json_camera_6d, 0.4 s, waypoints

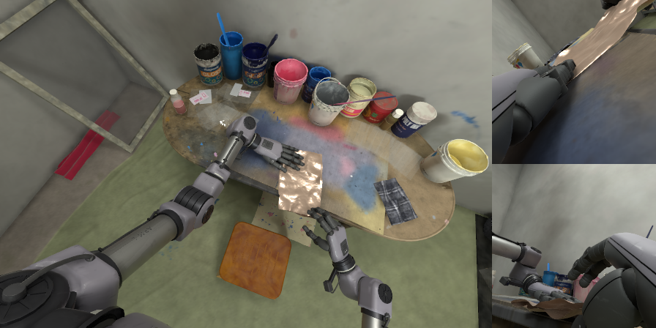R 208 187 651, -60 -48 64, 10 -84 -54, 63, tips 15 8 124, 24 86 125, 5 87 125, -11 40 66, -27 37 60. L 127 6 816, 37 51 78, -86 -13 49, 30, tips 55 -104 74, 30 -143 97, 5 -153 102, -20 -145 98, -45 -123 84. Base. Camera 1197, 0 -42 -91
{"right": {"position": [0.208, 0.187, 0.651], "rotation": [-0.792, 0.262, -0.552, 0.098, -0.838, -0.537], "gripper": 0.063, "thumb": [0.015, 0.008, 0.124], "index": [0.024, 0.086, 0.125], "middle": [0.005, 0.087, 0.125], "ring": [-0.011, 0.040, 0.066], "little": [-0.027, 0.037, 0.060]}, "left": {"position": [0.127, 0.006, 0.816], "rotation": [-0.349, 0.852, -0.390, -0.862, -0.129, 0.490], "gripper": 0.030, "thumb": [0.055, -0.104, 0.074], "index": [0.030, -0.143, 0.097], "middle": [0.005, -0.153, 0.102], "ring": [-0.020, -0.145, 0.098], "little": [-0.045, -0.123, 0.084]}, "base": [0.000, 0.000, 0.000]}

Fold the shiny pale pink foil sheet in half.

{"right": {"position": [0.209, 0.161, 0.667], "rotation": [-0.791, 0.267, -0.551, 0.098, -0.833, -0.545], "gripper": 0.060, "thumb": [0.015, 0.010, 0.124], "index": [0.024, 0.084, 0.125], "middle": [0.005, 0.084, 0.125], "ring": [-0.011, 0.040, 0.066], "little": [-0.027, 0.037, 0.060]}, "left": {"position": [0.124, 0.011, 0.821], "rotation": [-0.353, 0.849, -0.393, -0.873, -0.148, 0.465], "gripper": 0.015, "thumb": [0.056, -0.103, 0.074], "index": [0.029, -0.137, 0.103], "middle": [0.005, -0.146, 0.109], "ring": [-0.020, -0.143, 0.099], "little": [-0.044, -0.124, 0.084]}, "base": [0.000, 0.000, 0.000]}
